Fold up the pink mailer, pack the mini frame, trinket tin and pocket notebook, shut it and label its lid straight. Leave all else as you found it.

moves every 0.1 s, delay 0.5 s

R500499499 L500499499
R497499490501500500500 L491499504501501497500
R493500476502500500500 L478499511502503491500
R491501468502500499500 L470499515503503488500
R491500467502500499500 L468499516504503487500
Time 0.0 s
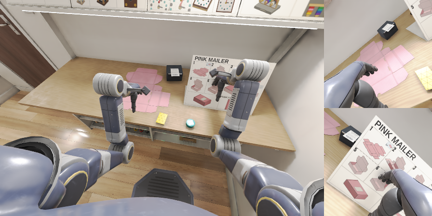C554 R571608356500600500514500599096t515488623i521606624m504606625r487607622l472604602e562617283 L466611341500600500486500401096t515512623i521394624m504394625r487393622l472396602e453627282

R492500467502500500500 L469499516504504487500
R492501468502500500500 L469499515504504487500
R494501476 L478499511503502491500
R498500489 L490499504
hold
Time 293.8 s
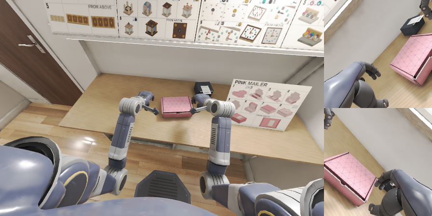C554 R549636350500598520482480596043t515518625i524576625m506576625r490540566l479539560e549633252 L479636356500597526467525409059t515490624i524416625m506416625r490460566l478461560e449635257

R540506530521506502500
R539505530522506502500
R537505530522507502500
R532506524518506501500
R526505518514505501500
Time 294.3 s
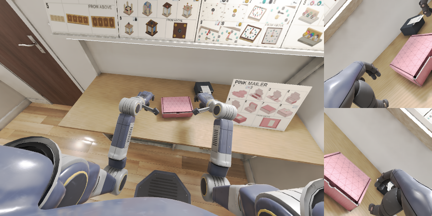C554 R558637358500593537487464592043t515518625i524576625m506576625r490540566l479539560e550634248 L479636356500597526467525409059t515490624i524416625m506416625r490460566l478461560e449635257

R522505516513505501500e503497511
R517507514512504501500e499497512
R510513510510503500500e496498511
R506517508510503500500e493497511
R505518507510503500500e489495515
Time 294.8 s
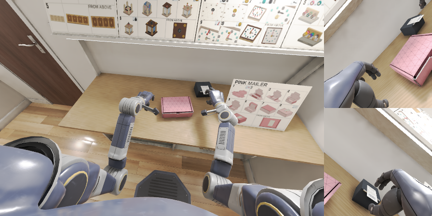C554 R577640375503574567498433574043t515518625i524576625m506576625r490540566l479539560e552633251 L479636356500597526467525409059t515490624i524416625m506416625r490460566l478461560e449635257

R504517506509503500500e488494518
R502511504506502500500e492495514
hold
hold
hold
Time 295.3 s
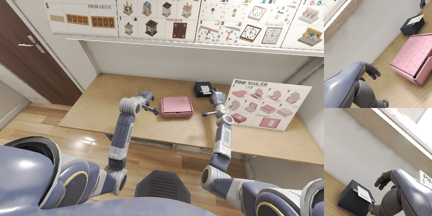C554 R584647382507559580504420559043t515518625i524576625m506576625r490540566l479539560e549632257 L479636356500597526467525409059t515490624i524416625m506416625r490460566l478461560e449635257

R498504508500501500500t500501500i500499500m500499500
R497508518500502500500t500503500i500497500m500497500
R496508521500502500500t500506499i500498500m500498499r500500499l500500499
R497507519500502500500t500504500i500497500m500497500r499500500l499500500
R497504516t500502500i500499500m500499500r499500500l499500500
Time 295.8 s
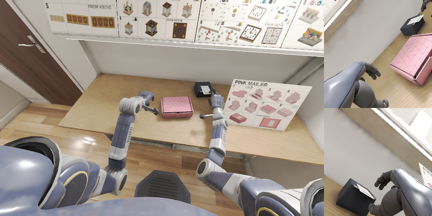C554 R585651384508553584505415553043t515518625i524576625m506576625r490540566l479539560e547630261 L479636356500597526467525409059t515490624i524416625m506416625r490460566l478461560e449635257

R498500512t500505499i500497499m500497499r500500499l500500499
R500499506t500501500i500499500m500499500r501500500l501500500
Rt500504499i500498500m500498500r500500499l501500499
Rt500499501r500500501l500500501
R499499498t500502500i500499500r500501500l500501500
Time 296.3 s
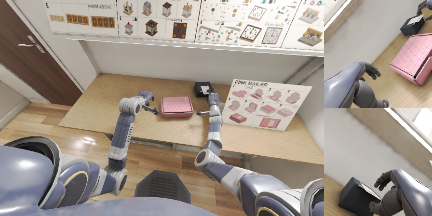C554 R584655394511553584507415553035t515523624i524572625m506573625r490540566l478539560e547625273 L479636356500597526467525409059t515490624i524416625m506416625r490460566l478461560e449635257

Ri500498500m500498500r500500501l500500501
Rt500504500i500496500m500496500
Rt499504500
Ri500496500m500496500
Rt500504500i500496500m500496500
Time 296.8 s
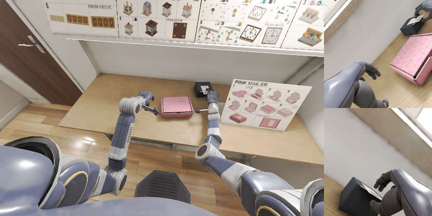C554 R584655396511553584507415553029t515525624i523570625m506570625r490540566l478539559e547624275 L479636356500597526467525409059t515490624i524416625m506416625r490460566l478461560e449635257

Ri500496500m500496500
Rt500504500i500496500m501496500
Rt500504500i500496500m501496500
Rt500504500i500496500m500496500
Rt500504500i500496500m500495500
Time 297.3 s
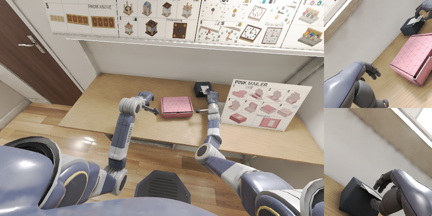C554 R584655396511553584507416553020t515530624i523565625m506565625r490540566l478539560e547624275 L479636356500597526467525409059t515490624i524416625m506416625r490460566l478461560e449635257

Rt500504500i500496500m500495500
Rt500504500i500495500m500495500
Rt500504500i500495500m500495500
R500498499t500499500i500495500m500501500 L500500499500501500500t500499500
R500492500t500505498i499499499m499498498r500500499l501500499 L504500503500504498500t500494500i500502500m500502500r500500499l500500499
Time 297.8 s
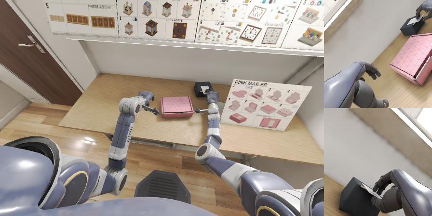C554 R584655396511554584507416553006t515537624i524558625m506558625r490540566l478539560e547624275 L479636356500597526467525409059t515490624i524416625m506416625r490460566l478461560e449635257

R500485500t501510496i499498498m499496497r500500497l501500497 L507501508500506496500t500496500i500503500m500503500r499500500l501500500
R500480499499500500500t501513496i499497498m500495498 L508501509499507495500t500496500i500505500m500505500
R499476497497500500500t501510496r500500497l501500497 L508500509499508495500t500497500i500502500m500502500
R498473494495500501500t501508497i499496498r500500497l501500497 L508499507500508495500i500503500m500503500
R498473493494500501500t500504499i499497499m499498499r500500497 L507500507500507495500
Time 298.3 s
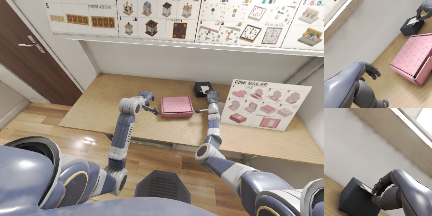C554 R584654396511553584507415553001t515538625i524553626m507555625r490540566l478539560e547624274 L479636356501597526465525410058t515490624i524416625m506416625r490460566l478461560e449634258

R497477493495500501500r500500497l500500498 L506501506500505496500t500499500i500502500m500502500r501500500
R492485493496500501500r500501497l500500498 L505500505500504497500t500496500i500505500m500505500
R488490493496500501500t500505498l500501498 L504500503500503498500i500505500m500505500
R487491493496500501500 L503500503500503498500t500499500i500501500m500501500
R487491493496500501500i499496499m500497499r500501499l500501499 L502499503500503498500t500494499i500503499m500502499r500500499l500500499
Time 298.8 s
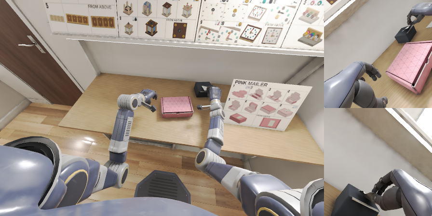C554 R583643395511559580507419558000t516542623i523553625m507553624r490540561l479539555e549628267 L484637361513596524455527415047t515484624i524421625m506421625r490460566l479461560e449634263

R483493491495499501500 L503500504499504497500t500496500i500504500m500504500r499500500l499500500
R476494488493499501500 L505500506499505496500t500499500i500501500m500501500l500500501
R470495485491500501500t500506498m500498499r499501499l500501499 L506500508500506496500t500497500i500501500m500502500r500500499l501500500
R466495483491500501500t500507498 L508500508500507495500t500499500i500502500m500502500r501500500l501500500
R463496482492500501500t501509497i500496498m500497499l500501499 L509500509499508495500t500496500i500504500m500505500
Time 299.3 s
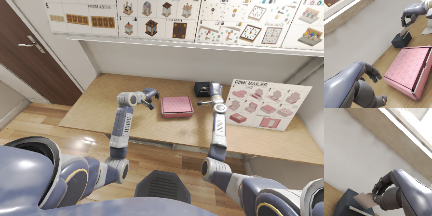C554 R578636391510565575508424565000t515541624i523553625m506553624r490540558l479540553e549630262 L487637364520596522450529418040t515480624i524426625m506426625r491460566l479461560e449633266

R461497482r500501499 L508501509499508495500t500497500i500504500
R461498482500500500500m500496498 L508501509499508495500t500496500i500505500m500505500r499500500
R461499481503499499500t500509497i499495498r500501499e483501475 L509501509499508495500t500497500i500504500m500505500
R460500481505499499500 L510501509500508494500t500497500i500504500m500505500
R459501482506499499500 L509501509500508494500t499497500i500505500m500505500
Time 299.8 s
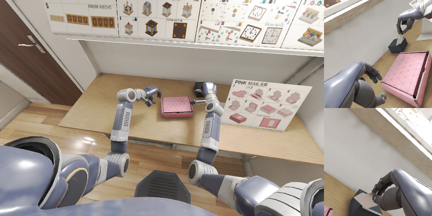C554 R563633384508575566509434575000t515541624i523553625m506552624r490542557l478541551e534629258 L491638368529594518444532424031t515476624i524430625m506430625r491460566l479461559e450631273

R461503484506499500500 L509501509499508495500t499496500i500505500m500505500
R469511489508500499500 L509501509499507495500t500496500i500505500m500505500
R478520495511500499500 L509501508499507495500t500496500i500505500m500504500
R489516497508499499500t501507498i498496499m500497499 L506500504500505497500t500496500
R497506498t501505498i498497499m500498499 L502499501t500496500
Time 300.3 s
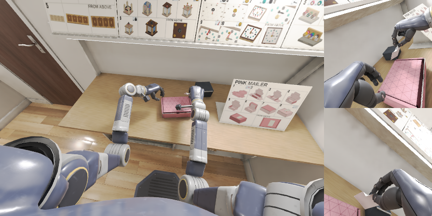C554 R539633373508572569508430571000t515542624i524553625m506552624r490543556l478542551e524629243 L497638374542590510435538434017t515470624i524438625m506439625r490460566l479461560e450628282

Lt500499500i500501500m500501500
Lt501495498i499503499m500503499r500500499l500500499
Lt500499500i500501500m500501500r501500500l499500500
Lt500496499i500502499m500502499r500500499l500500499
R501499500 Lt500493498i499503499m500503498r500500497l501500497
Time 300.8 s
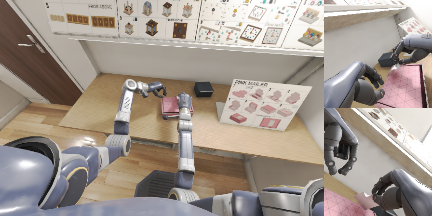C554 R529639370509562578506421561000t515542624i524553625m506552625r490543556l478542551e517626237 L501639377549587504431541440005t515465624i524444625m506444625r490460566l479461560e450624288

R502500500 Lt500501501i500498501m500498501r500500501l501500500
hold
Lr500500502
Lm500499500l500500501
R500499499
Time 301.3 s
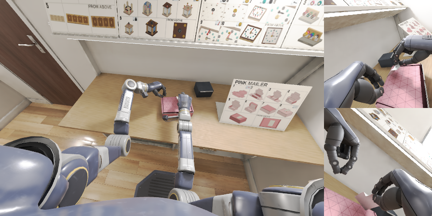C554 R529639370508562578506422562000t515541624i523553625m506552624r490543556l478542551e517626237 L501639377549587504431541440000t515460623i523447625m506447624r490460565l478461559e450624288

hold
hold
Re493496502
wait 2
Re492495503
hold
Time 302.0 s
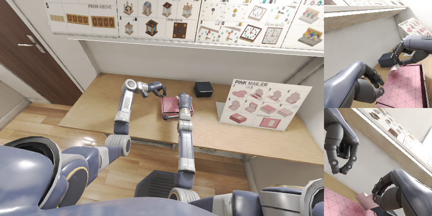C554 R529639371508562578506422562000t515541624i523553625m506552624r490543556l478542551e517626237 L501639377549587504431541440003t515462625i524445626m506444625r490460566l479461560e450624288

Re488492504
hold
Re484489506
Re481486508
R500499499500496497500
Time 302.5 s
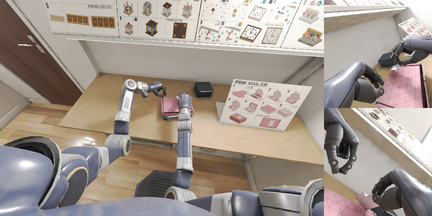C554 R529639371508562578506422562000t515541624i523553625m506552624r490543556l478542551e513624238 L501639377549587504431541440003t515462625i524445626m506444625r490460566l479461560e450624288

R501499499500491493500e541527493
R503500499501488490500e561533493
R503500498501487490500e557525497
R501502497500487491500
R500501498500488491500
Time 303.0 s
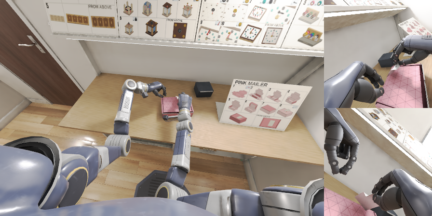C554 R529639371508562578503421562000t515541624i523553625m506552624r490543556l478542551e510621239 L501639377549587504431541440003t515462625i524445626m506444625r490460566l479461560e450624288

R499500498500492494500
hold
hold
hold
R500504499t502508498i499495498m499497499r500500501l500500501 L512502501
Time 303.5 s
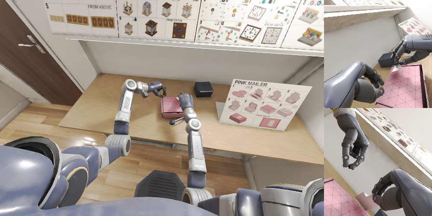C554 R529640371501561580474423559000t515541623i523553625m506552624r490543556l478542551e530632238 L500639377549587504431541440003t515462625i524445626m506444625r490460566l479461560e450624288

R499510499t503517493i498490496m499492496r500500502 L523504503
R500512496501500500500t505527487i497485493m499488493r500500501 L527505504
R501510493m499488493 L526505504
R500510492501499500500m499488493r500500499l501500499e508502494 L526505503
R500510492502500500500m498487493e504501494 L526505502500499500500
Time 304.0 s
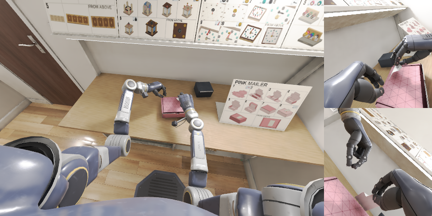C554 R529641371500561579471424558000t515542624i523553625m506552624r490543557l478542551e531632239 L504640378549587504431541440003t515462625i524445626m506444625r490460566l479461560e451624288

R500510492502500500500 L525506502
R500511492502500500500m501488493r500501499 L524508501
R500512493502500500500 L523512499
R500511493502500500500 L520516498
R501506495 L511520498
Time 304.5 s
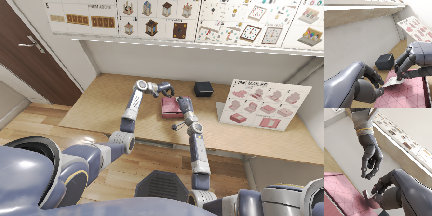C554 R529647368500559581471423556000t514545623i524550624m504550624r490543557l478542551e535633235 L517643380549587504431541440003t515462625i524445626m506444625r490460566l479461560e455622291

L504521498
Rt506525487i496487494m500487492 L500519499
Rt504519491i497490496m501490494 L500515499
Rt501507498i498497499m500496498 L500511498t499504501
Rt498499500i498501500m497499500 Lt497507502
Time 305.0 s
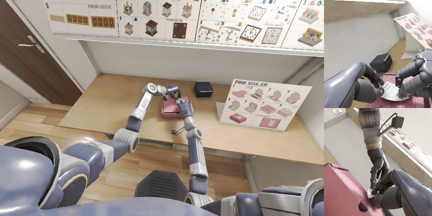C554 R529652365499556583471421554000t514545623i524549624m504550624r490543556l478542551e531632234 L528651380548587504431541440003t515462625i524445626m506444625r490460566l479461560e459621292

Rt498497500i499502500m497500500 Lt497508502m500501500
Rt499496500i500503499m499501499 L501509498t496509502
Rt500494500i500504499m499502499 Lt495510503
Rt500488501i501508500m500507499r500498503l500498504 Lt495511503
Rt500485502i499510501m501509500r500499503l500499503 Lt494512503
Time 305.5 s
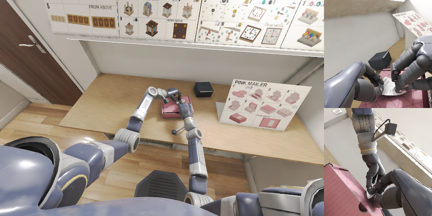C553 R529652365500556583471421553000t515545623i525550625m506552625r490543556l478542551e531632235 L528655381549587505432542440000t517456623i524444626m506444625r490460566l479461560e460621293

Rt500484503i498507501m502506501r500498506l500498506 Lt494513503
Rt499488502i498502501r500499504 Lt493514503
R501500499t499498501i499501501m501501501r500499506l501499505 Lt492515503
R500500496t500510498i500498499m500499499r500499503l501500502
R500499493t500503500i501500500m500501500r500500503l500500501 Lt492516503
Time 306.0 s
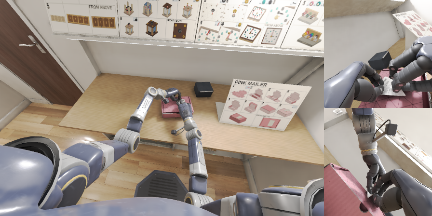C553 R529652365499556583471421554012t516534623i525561625m505561624r490542559l478540554e531632235 L528655381549587505432542440000t518457623i524444626m506445625r490460566l479461560e460621293

R500499491t500501500m500500501r500500501 Lt491517503
R501500490i500501501e497499491 Lt491518503
R501497487498500500500e492497489 Lt491518503
R500494486497500500500e479492490 Lt491519503
R500496490497500500500e480492495 Lt491519503
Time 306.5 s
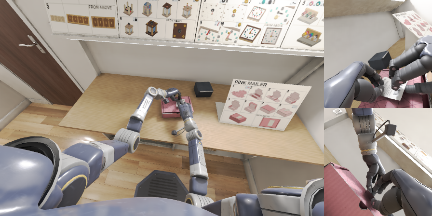C553 R529652364499556583471421554014t515533624i524561625m506562624r490540565l479539559e532632233 L528655381549587505432542440000t517458623i524444626m506445625r490460566l479461560e460621293

Lt491520503
hold
Lt490521503
Lt490521503
Lt490522503
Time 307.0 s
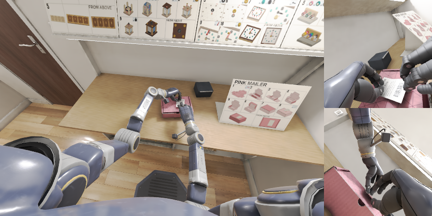C553 R530651357499559581471422556016t515531624i524563626m506562626r490540566l478539559e525629228 L529655381549587505432542440000t516459623i524444626m506445625r490460566l479461560e460621293

R499500500
R498501501
hold
R500500500 Lt490522503
hold
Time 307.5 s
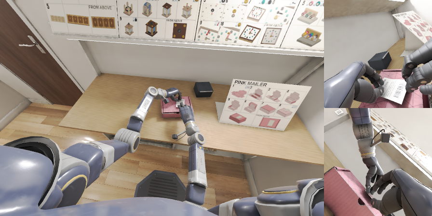C553 R530651357499559581471423557016t515531624i524563626m506562626r490540566l478539559e525629228 L529655381549587505432542440000t516459623i524444626m506445625r490460566l479461560e460621293

Lt490523503
R499501500500503502500
R499502501501508506500e464485508
R498502502502512508500 Lt490522503
R497501502501513509500
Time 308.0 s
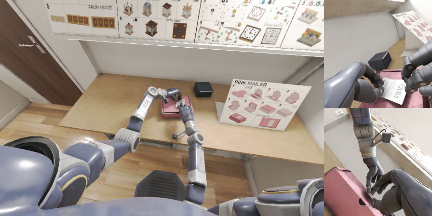C553 R529651358499559581471423557016t515531624i524563626m506562626r490540566l478539559e525629228 L529655381550587505432542440000t516460624i524444626m506445625r490460566l479461560e460621293

R498502502501512509500
R499503502501512510500
R499503504501511508500t500499500i500501500m500501500 Lt489523502
R500504508501507504500
R501503510
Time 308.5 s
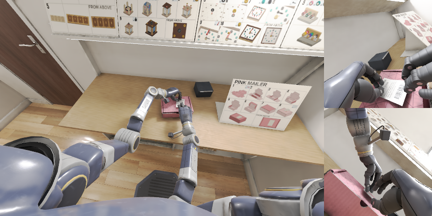C553 R529651358506558581489419558016t515531624i524563626m506562626r490540566l478539559e508621232 L529654381550587505432542440000t516460624i524444626m506445625r490460566l479461560e460621293

R502501510 Lt490524502
R502500509e501499510
R501500509
R500500507
hold
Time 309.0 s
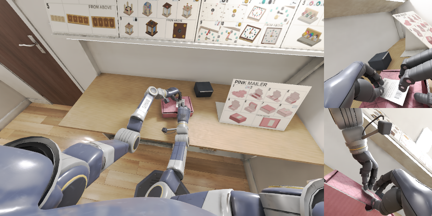C553 R529653362512557581507418557018t515530624i524563626m506563626r490540566l478539559e499613241 L529654381550587505432542440000t516460624i524444626m506445625r490460566l479461560e460621293

hold
Rt500503500i500495499m500495499
Rt500504500i500494499m500494499
Rt500504500i500495500m500494500
Rt500504500i500496500m500495500 Lt490524502
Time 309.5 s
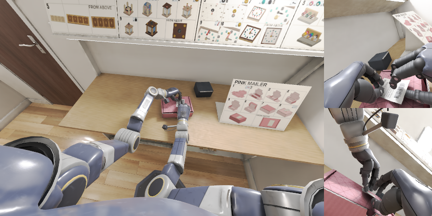C553 R530653365511558581507418557017t515531624i524563626m506563626r490540566l478539559e499613245 L529655381550587505432542440001t515460624i524444626m506445625r490460566l479461560e460621293

Rt500504500i500496500m500495500
Rt500504500i500495500m500495500
R500500500t500504500i500496500m500496500
Rt500504500i500496500 Lt490523503
Rt500505500m500499500
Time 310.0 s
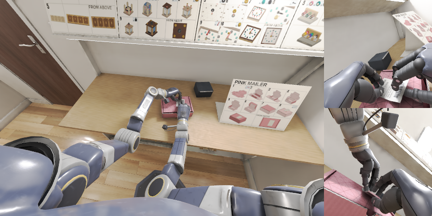C553 R530653365511558581507418557006t515535624i524557625m506556625r490540566l478539559e499613245 L529655381550587505432542440001t515460623i524444626m506445625r490460566l479461560e460621293

Rt500504498i499498499m500497498
Rt501508497i498496498m499495497r500500498l501501498
Rt501511495i498495497m499493496r500500497
Rr500500497l501501497
Rt501511496i499495498m500494497r500500497 L497509497t490522503
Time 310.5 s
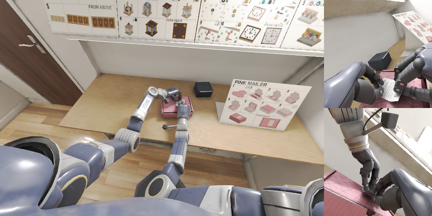C553 R530653365511557581507418557000t515539625i524552626m506552626r490540566l478539559e499613245 L529655381550587505432542440001t515461623i524444626m506445625r490460566l479461560e460621293

Rr500500497l500500498 L496504497
R500499500r500500497l500500498 L495498497499501501500t491521503
Rr500500497l500500498 L496494497t493518502
R500498499l500501498 L497492497
R502498499500497501500r500501497l500501498 L498494497t499506501
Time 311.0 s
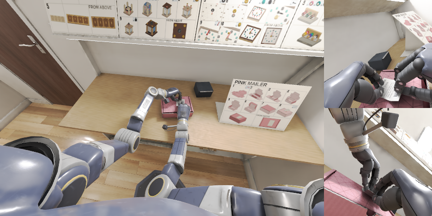C553 R530653365511557581507418557000t515540624i523552625m506551625r490540562l479540556e499613245 L529654381549587505432542440002t514461623i524444626m506445625r490460566l479461560e460621293

R504498499500493501500 Lt502497501
R506499498500492500500 L500498499t507486499
R506500498500492500500r499501499l500501499 Lt507485498
R505500500500492500500 Lt505489498
R504500500500493500500
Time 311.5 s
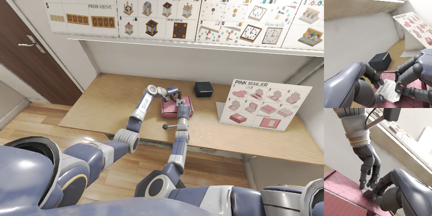C554 R530653365510558581507418557000t515540624i524551625m507551625r490541558l479541553e501614243 L528651380549587504431541440020t507479626i524444626m506445625r490460566l479461560e459621291

R503500499500496500500m499495498r500501499 L500499499
hold
Lt500499500
hold
hold
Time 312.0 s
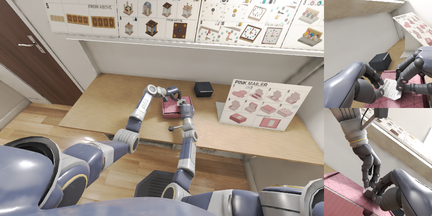C554 R532653365497558581498419558000t515540624i524552625m507551625r490542556l478542551e513624239 L527651380549587504431541440004t515463625i524444626m506445625r490460566l479461560e459621291

hold
hold
R501499498
hold
hold
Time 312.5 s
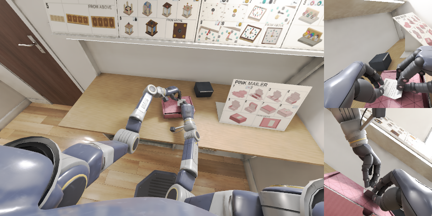C554 R532653365497558581497419558000t515540624i524552625m506550625r490543556l478542551e515625238 L527651380549587504431541440002t515462625i524444626m506445625r490460566l479461560e459621291

hold
Rt501516494i498492497m499493496 L490500495500499500500
Rt501519492i498490496m499491495 L479500490500498500500
Rt502520492 L476501489500497500500
L478502491500497500500
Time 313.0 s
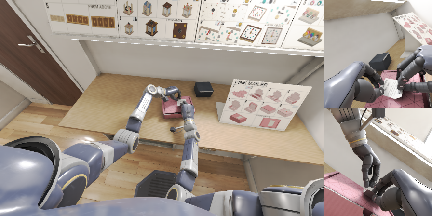C554 R533653365497558581497419558000t515540624i524552625m506550625r490543556l478542551e515625238 L527651380549587504431541440002t515462625i524444626m506445625r490460566l479461560e459621291

L486506494
L493510497
L497512499
R500499499t501513495i497493497m500494497r500501500 L499511499
R500495501500502500500 L500509498
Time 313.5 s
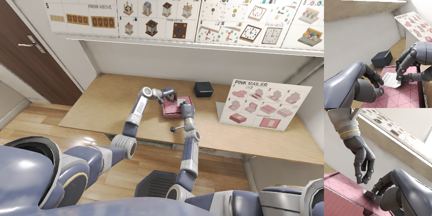C554 R533653365497558581497419558000t515541624i525551625m505550625r490543556l478542551e515625238 L518652376549587506434541437002t515462625i524444626m506445625r490460566l479461560e455626285

R501491503499505500500 L501508498500500501500t498505501
R501490505497505500500 L502507499
R502491506497504500500 Lt496508502
R502491507497503500500 Lt496509502
R501491508497503501500e500500504 Lt495510502
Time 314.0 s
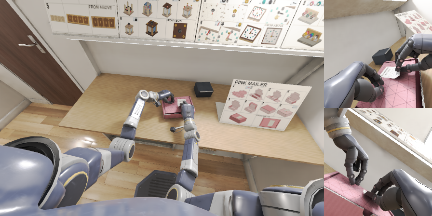C553 R533652366498558581498418558000t515540624i524552625m505550625r490543556l478542551e514625239 L515655376549587506434542437000t517457623i524444626m506445625r490460566l479461560e455626285

R502491508497502501500e502501504 Lt495511503
R501491508497502500500t501515495i498492497 Lm500499500
R500491507497501500500e497497507 Lt494512503
R500491506496500500500t501516494m500493497e487491511 Lt494513503
R501495504 Lt494513503
